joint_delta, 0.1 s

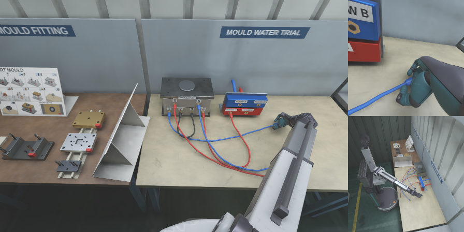R joints 41 78 217 32 -50 -18, 697 -422 13, 15 35 -93, 87 -50 -5, 14, tips 17 24 104, 17 72 105, 7 36 87, -9 32 78, -18 32 70. Torso joints 695. Base. Camera 33 171 823, 66 2 -75, 2 -100 0

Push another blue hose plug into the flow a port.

R500492501504508494499i500500501m500500500r500500499l500500501 B500500500
